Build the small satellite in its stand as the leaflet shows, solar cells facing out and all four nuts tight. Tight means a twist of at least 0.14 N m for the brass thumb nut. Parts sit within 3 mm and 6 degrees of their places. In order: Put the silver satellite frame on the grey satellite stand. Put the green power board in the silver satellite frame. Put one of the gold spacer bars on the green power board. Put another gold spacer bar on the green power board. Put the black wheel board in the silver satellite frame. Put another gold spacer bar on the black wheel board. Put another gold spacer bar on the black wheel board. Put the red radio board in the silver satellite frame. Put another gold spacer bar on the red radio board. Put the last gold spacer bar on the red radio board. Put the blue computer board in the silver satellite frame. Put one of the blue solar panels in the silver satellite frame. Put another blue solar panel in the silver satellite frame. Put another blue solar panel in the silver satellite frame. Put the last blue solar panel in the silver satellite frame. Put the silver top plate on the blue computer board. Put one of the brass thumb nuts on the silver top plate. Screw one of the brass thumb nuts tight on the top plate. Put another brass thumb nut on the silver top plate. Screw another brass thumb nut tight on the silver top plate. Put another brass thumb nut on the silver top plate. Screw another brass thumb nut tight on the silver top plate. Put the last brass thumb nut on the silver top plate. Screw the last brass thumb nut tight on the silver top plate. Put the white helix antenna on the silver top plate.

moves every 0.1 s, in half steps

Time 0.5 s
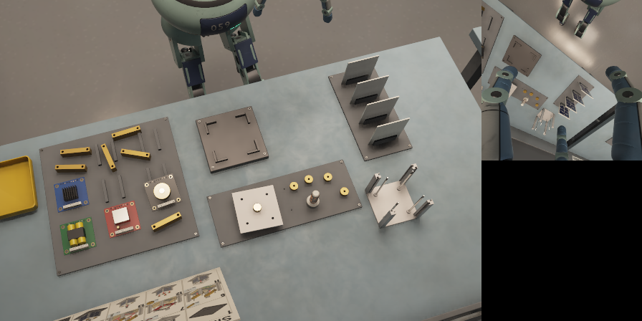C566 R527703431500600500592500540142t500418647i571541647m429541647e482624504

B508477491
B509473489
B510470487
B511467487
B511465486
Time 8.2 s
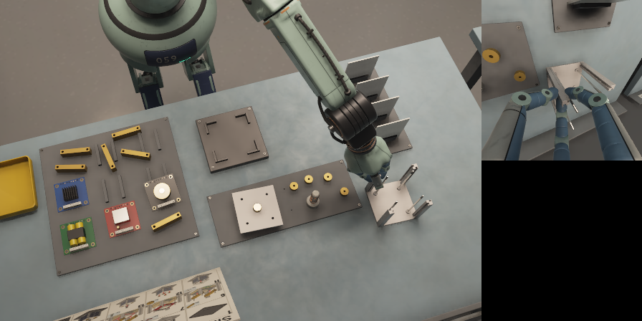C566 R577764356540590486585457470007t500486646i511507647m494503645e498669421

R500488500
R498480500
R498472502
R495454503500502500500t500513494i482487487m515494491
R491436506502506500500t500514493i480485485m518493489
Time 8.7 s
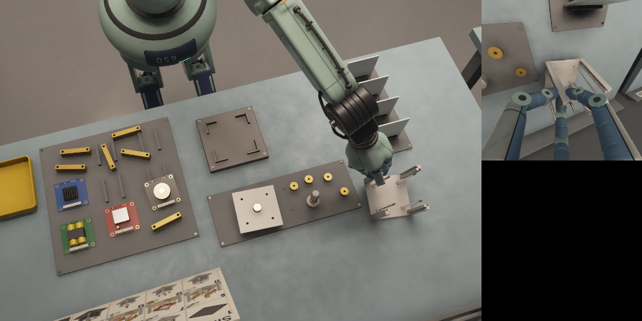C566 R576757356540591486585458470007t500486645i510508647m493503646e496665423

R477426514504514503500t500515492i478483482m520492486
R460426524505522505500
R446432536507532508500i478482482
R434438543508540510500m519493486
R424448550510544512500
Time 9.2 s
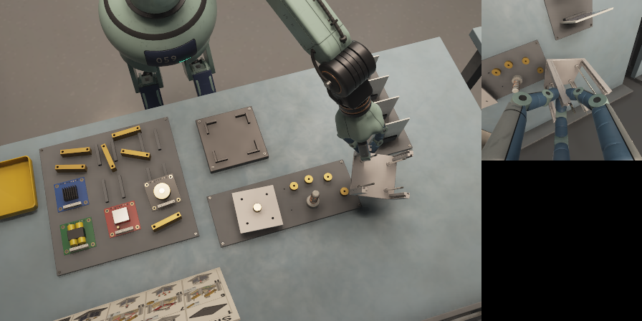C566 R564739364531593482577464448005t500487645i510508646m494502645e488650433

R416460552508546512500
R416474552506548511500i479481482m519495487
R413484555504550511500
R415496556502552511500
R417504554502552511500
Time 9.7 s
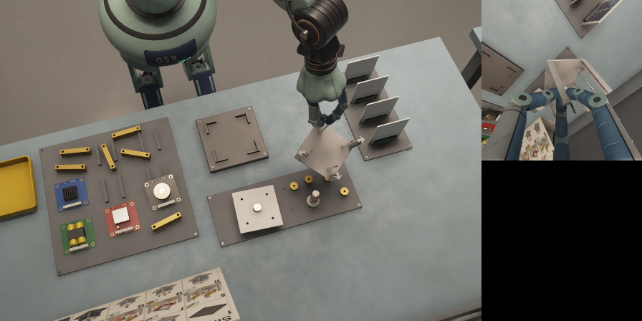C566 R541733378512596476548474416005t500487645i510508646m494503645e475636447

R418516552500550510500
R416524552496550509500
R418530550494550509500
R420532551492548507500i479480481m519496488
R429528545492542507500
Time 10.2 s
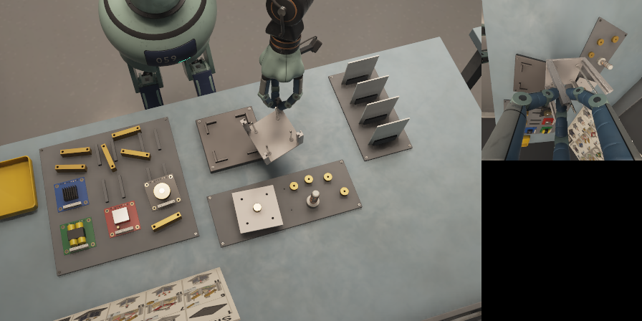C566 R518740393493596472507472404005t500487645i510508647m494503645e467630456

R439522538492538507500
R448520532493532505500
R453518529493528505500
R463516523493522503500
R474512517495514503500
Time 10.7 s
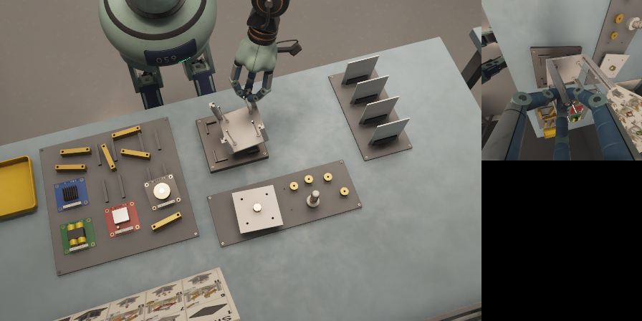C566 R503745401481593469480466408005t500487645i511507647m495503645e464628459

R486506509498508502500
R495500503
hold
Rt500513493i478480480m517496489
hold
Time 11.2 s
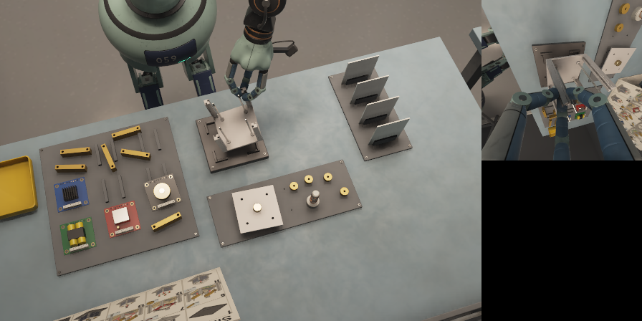C566 R501746402480593469477465409005t500487645i511507647m495503645e463628460

hold
R500500500498500502500
hold
hold
hold
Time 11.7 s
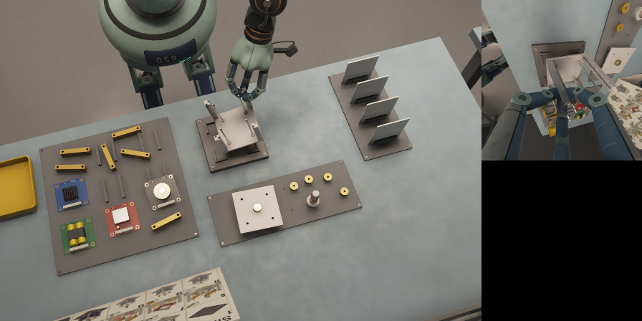C566 R501746402479593469477464409005t500487645i511507646m495503645e464628459

R494506499502498502500
R490514500503496505500i477480479m517497489
R488518500505496507500
R488516498503496507500
R492516498501496504500
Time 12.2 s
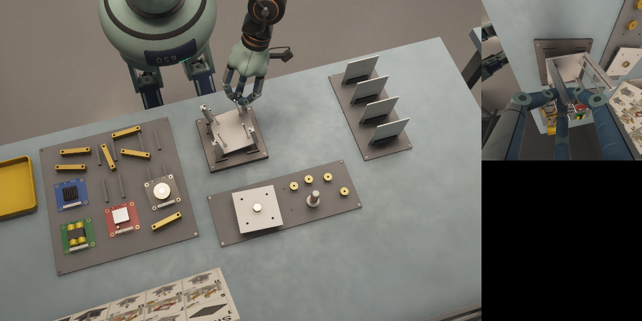C566 R498751402476593471482466408005t500487645i511507646m495504645e466629457

R498514502
R498512500
R496508497
R496504497498500502500
R497502495497500504500t500513494i477479479m516497491
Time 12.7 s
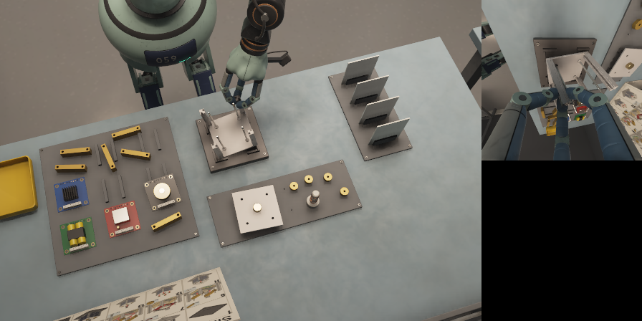C566 R498753402475592471483466408005t500487645i511507646m495504645e468630455

R499504496497500505500
R502506498496500507500
R504506501496498509500
R506506501496498509500
R505508503496498509500
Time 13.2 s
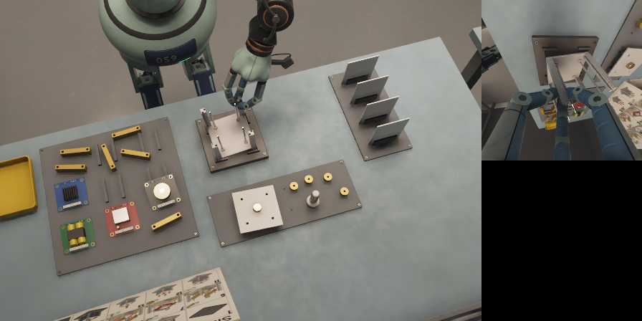C566 R498755402469589468486462408005t500486645i511506646m496504645e471632453

R505510505494498509500
R510508502494500509500
R512508500496500507500t500514493m514498492
R512508500495502505500
R508506500493502503500i476481478m513497492
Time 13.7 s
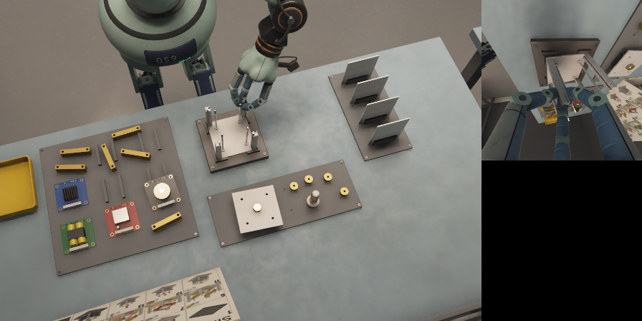C566 R501757402463586465488458410005t500486645i511506646m497504645e477635452

R504506503494500499500
R499506504493500496500
R499508504490500498500
R499508506490500498500m511497493
R499508506491500496500
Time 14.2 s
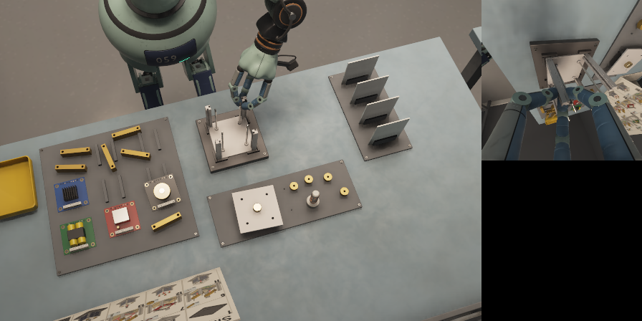C566 R501759404464584459487452413005t500486646i511506646m497504645e479635452

R499508506489500496500
R498508508490498498500
R496508507492498498500
hold
Rt501514493i475480478m510496493
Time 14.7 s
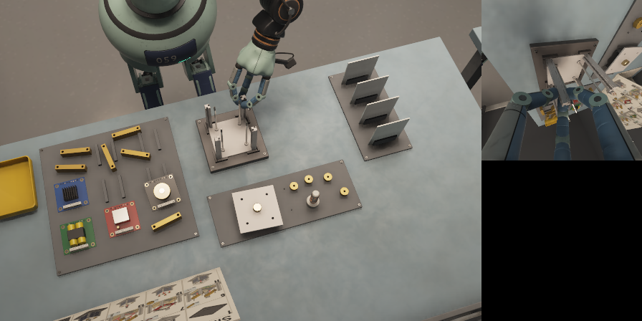C566 R500760405466582454487447416005t500487645i511507646m497504645e480635453

hold
hold
R500498500
hold
Rt501514493m509495494
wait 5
R500500500500500500500t501510495i481486486m506497496
R500502500t500503499i494495497m502499499
R500504500t500499500i501500500m499501500
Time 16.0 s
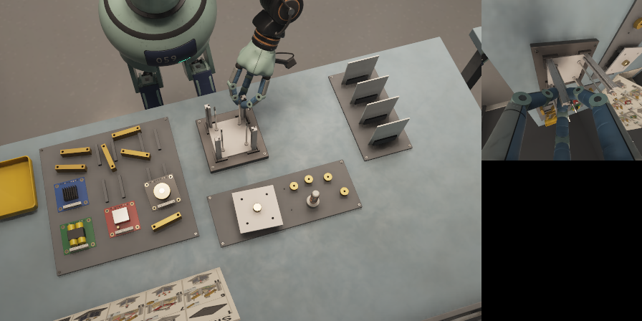C566 R500760405466582454487447416005t500487645i511507646m496504645e480635453

Rt500496500i503501500m497501500
Rt500494500i504502499m494503500
Rt500488501i509504499m485508501
Rt500491501m486507501
Rt500496501i505502500m490505501
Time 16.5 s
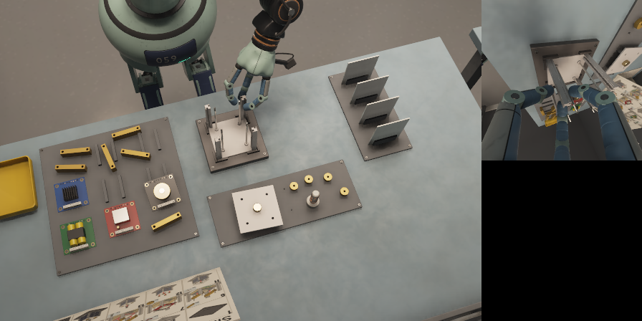C566 R500761405466582454487447416028t500476646i519511646m484510646e480635453

Ri502501501m495502501
Ri500500501
hold
hold
R500480500
R498458498
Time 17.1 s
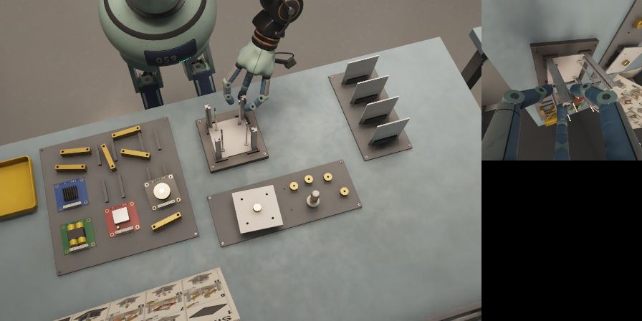C566 R500759405466582454487447416032t500476646i521512647m480512646e479634454

R495440495
R491432492
R477438483504498499500
R462454468508496500500
R439476449513492499500
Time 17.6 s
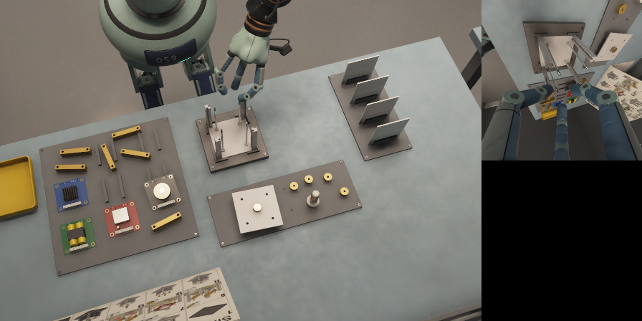C566 R495743401467584456488450414032t500476646i521512647m480512646e464628461

R424494435515490497500
R408506430517488497500
R406514431517488495500
R405524427517486495500
R404532421517486495500
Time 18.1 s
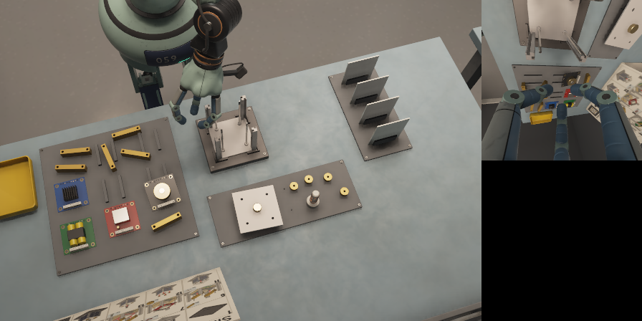C566 R471745383476591467496465406032t500476646i521512647m480512646e456628458

R404536423515486495500
R405538427515486495500
R411536428515486495500
R414534425515486495500
R412534422515486495500
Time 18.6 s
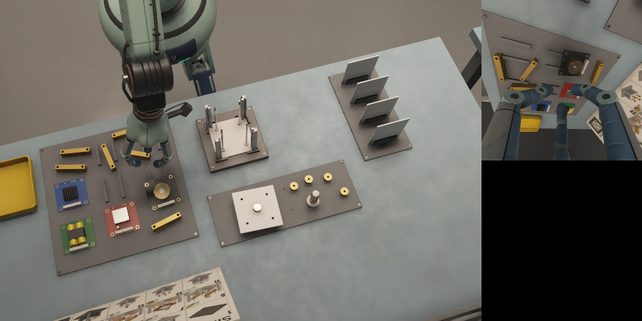C566 R446755363485597480507481402032t500476646i521512647m480512646e452635439

R410536424515486495500
R407536426514486493500
R403536425514486493500
R405534427514486493500
R414534431512486492500
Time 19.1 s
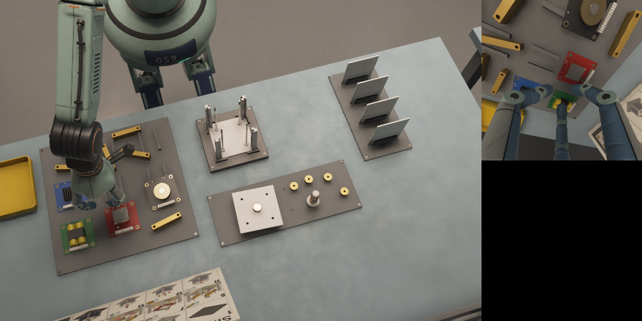C566 R420765343494600493519494402032t500476646i521512647m480512646e439652416

R428530442509488494500
R444528454507490495500
R460524465505492497500
R472520476503496496500
R486512487500498498500
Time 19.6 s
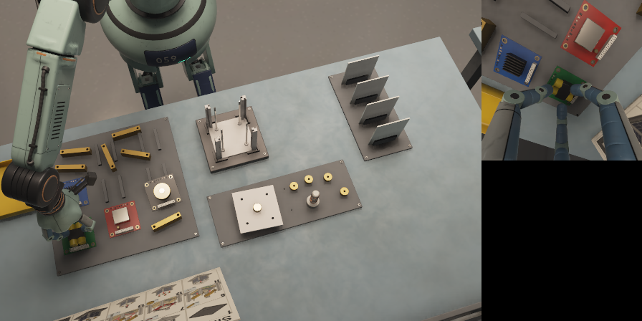C566 R406772332500600500527500404032t500476646i521512647m480512646e429668405

hold
hold
hold
R500506500t500488500i510506500m489506500
R500512498500500502500t500487500i511506500m488506500
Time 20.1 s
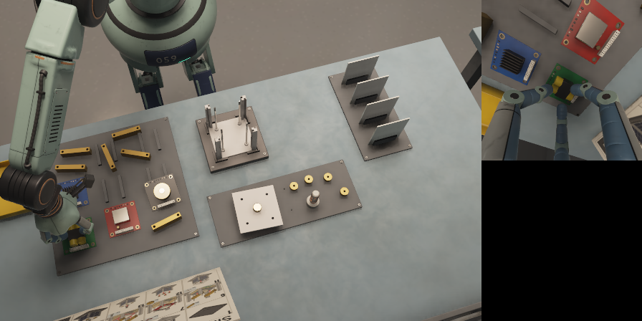C566 R406773331500600500528500404036t500474647i522513647m478513647e428669404

R499520496
R499526496m495503500
R498530498
R498528500
R498516500
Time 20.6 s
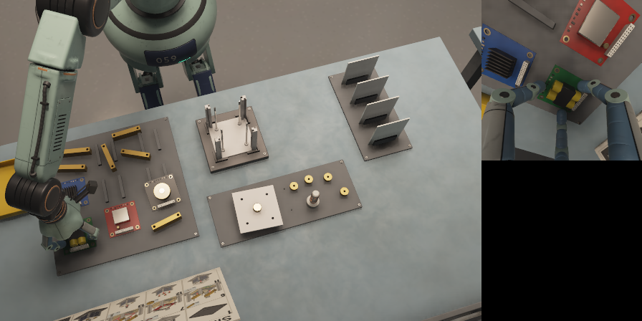C566 R405780330499600500528500404058t500463646i532518647m468518647e428673402

hold
hold
Rt500505500i495497500m504498500
R500502500
Ri495497500m504498500
Rt500505500i495497500m504497500
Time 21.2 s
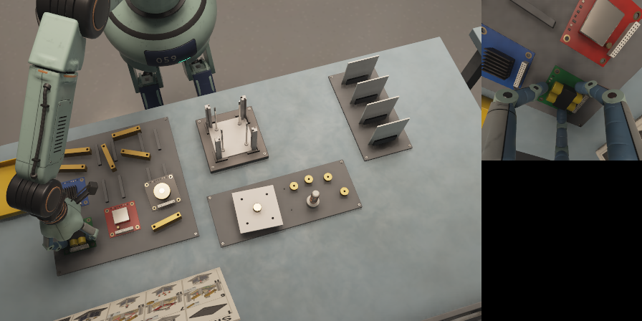C566 R405781330499600500528500404049t500468646i527516647m471517647e428674402

Ri495497500m504497500
Rt500504500i495497500m504497500
Rt500505500i499500499m504498500
Rt500502499i495498498m504498499
Rt500507497i489494495m510495496
Rt500511496i482490493m516491493
Rt500512495i482490492m517491492
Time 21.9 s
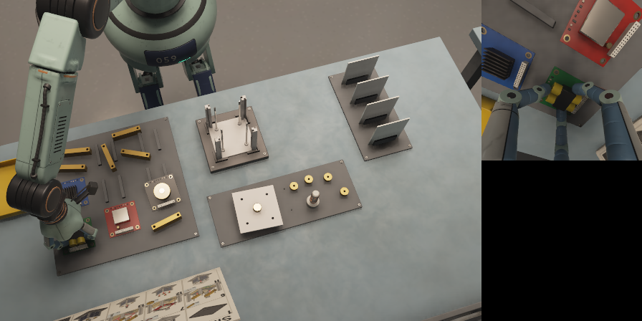C566 R405781330499600500528500404039t500473646i523513646m475513646e428674402

Rt500511496
R500500502
Rm517493493
hold
hold
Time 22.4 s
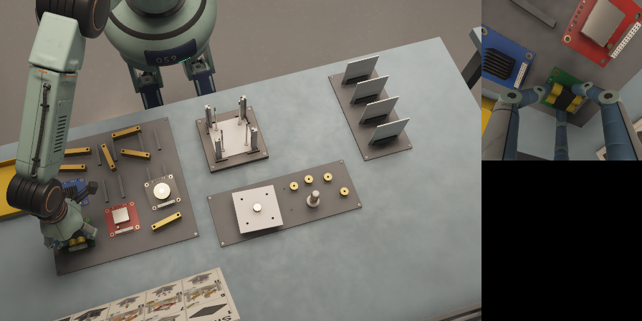C566 R405781330499600500528500404038t500474646i523513646m475513646e428674402

R504480503
R509458508
R526442522
R547440538
R571444554
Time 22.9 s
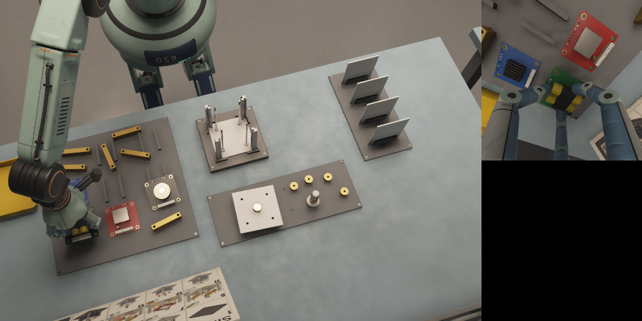C566 R411770335499600500527500404038t500474646i523513646m475513646e432663408

R589452563
R594460567
R594464569
R594466571
R592468568
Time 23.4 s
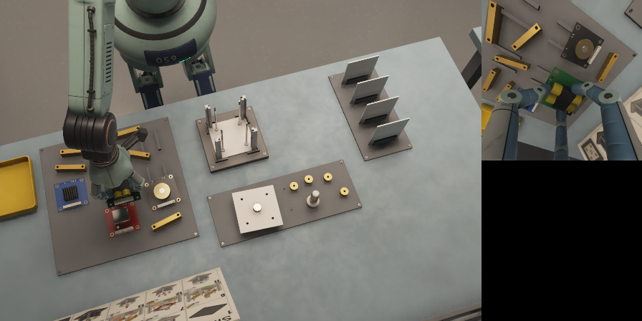C566 R436759353499600499528499404038t500474646i523512646m476513646e445645423

R595466565
R597464565
R596464567
R596464569
R596468569i482493493m517494493
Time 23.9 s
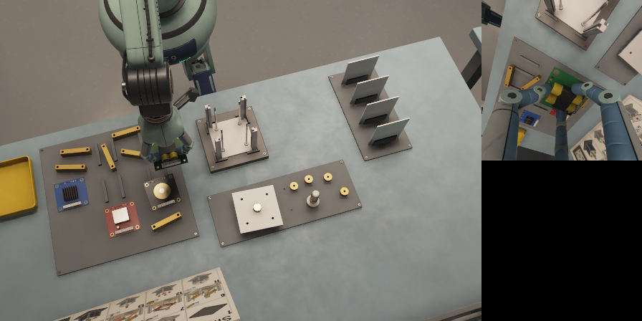C566 R462749371499600499528499404037t500474646i523512646m476513646e454634441

R596474567
R596482567
R591492564
R579500553
R566504544
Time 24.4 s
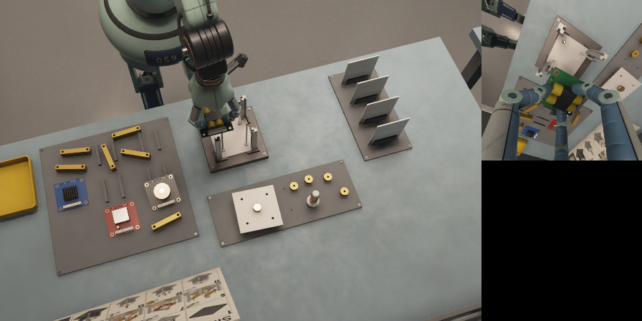C566 R487746388499600499527500404037t500474645i523513646m476514646e458630451

R547512530
R529516518
R514512509
hold
R500500500500500498500
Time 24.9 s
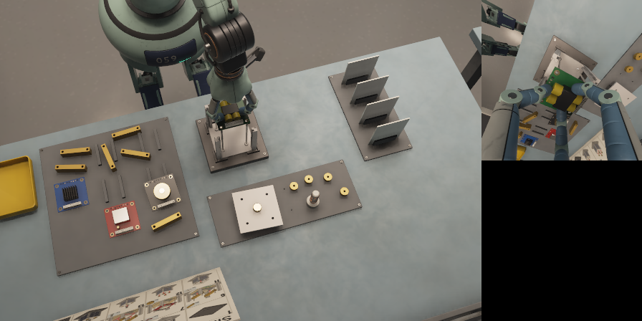C566 R494748393499600500528500404037t500475645i523513646m476514646e461630451

hold
hold
hold
R500498500496500497500
R500498500491500494500
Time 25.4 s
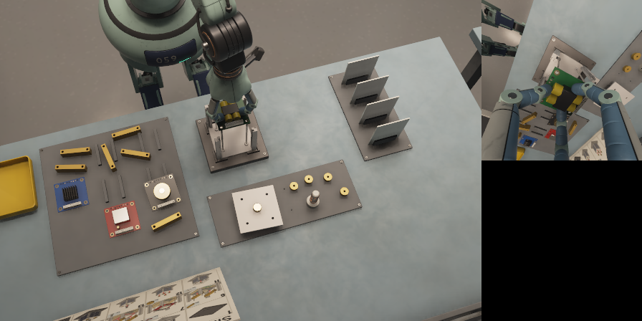C566 R494748393501600498528498404037t500475645i523513646m476514646e460630452

R500502500493500494500i481493492m518494493
R500506502
R500508500
R500510500
R498510500
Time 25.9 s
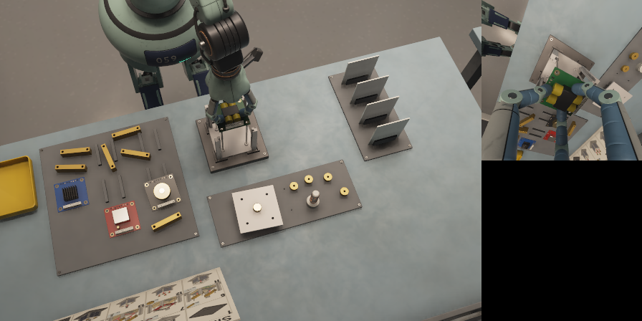C566 R494750393503600496527495404037t500475645i523513646m476514646e460630452

R498510500
hold
R500502500
hold
hold
R500518500
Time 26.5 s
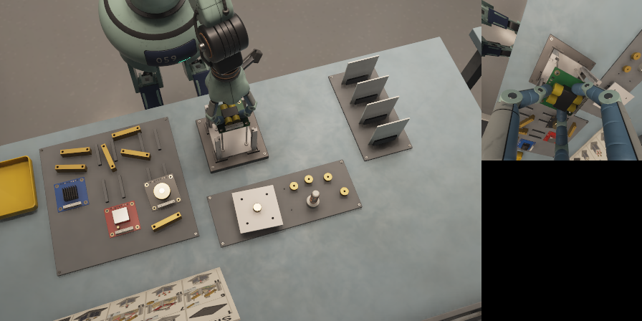C566 R494752393503600496527495404037t500475645i523513646m476514646e460630451

R502536500
R500548500
R498556498t500508497i480494492
R498558498
R498556498
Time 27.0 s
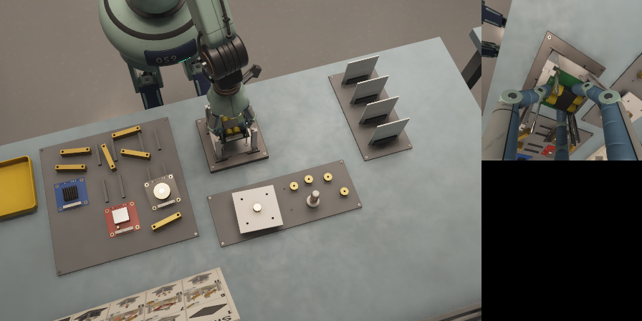C566 R494766393503600496527495404037t500475645i523513646m476514646e465635443

R498550498
R501542496
R500530498
R500520498
R500510498
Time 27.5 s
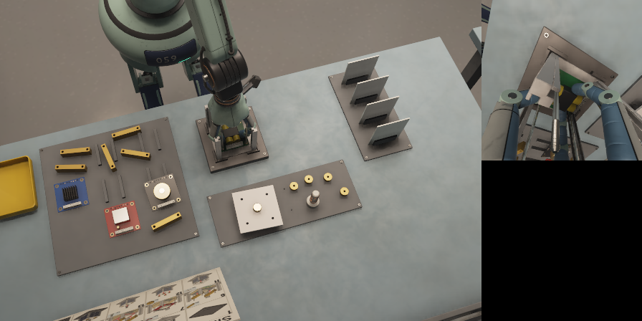C566 R494775392503600496527496404037t500475645i523513646m476514646e469639436

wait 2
Ri481494492m519495492
Rt500506498i486495495m514495495
Rt500502500i495499499m505499499
R500500500t500499500i501501500m499500500
Rt500497500i502502500m497502500
Rt500495500i504503500m496503500
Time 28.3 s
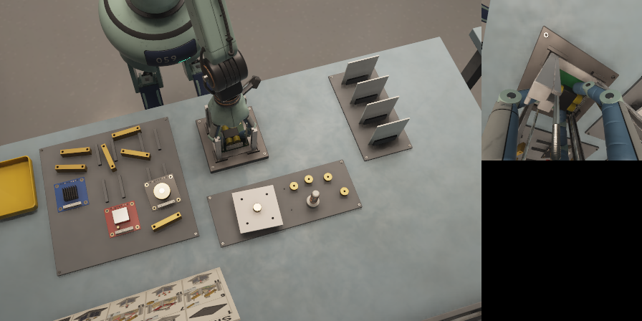C566 R494776392503600496527495404042t500472646i526514647m473515646e469640435

Rt500492500i506504499m495504500
Rm497502500
Rt500497501i503502500
hold
hold
Rt500499500
Rt500499500
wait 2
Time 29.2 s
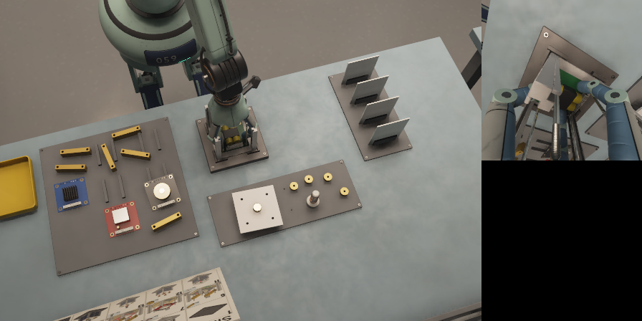C566 R494776392503600496527495404054t500465647i531518647m470517646e469640435

R502480502
R501456504
R500432502
R498416498
R499410496
